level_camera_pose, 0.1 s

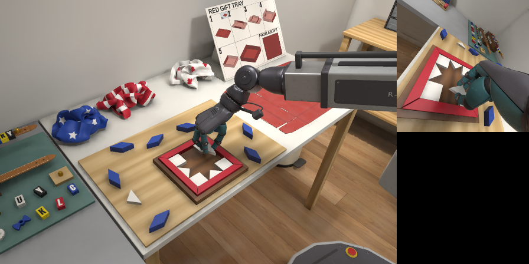R 58 633 693, -1 100 1, -92 -1 -39, 16, tips 15 31 122, 24 61 123, 6 63 122, -8 29 64, -17 31 56. Base. Camera 1492, 3 64 77, 100 -4 0
R514658423499600501408499461016t500500500i500500500m500500500r500500500l500500500 B500500500

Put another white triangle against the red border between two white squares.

R515659421499600500408499461001t501513496i499495499m501494499r500500498l501500501
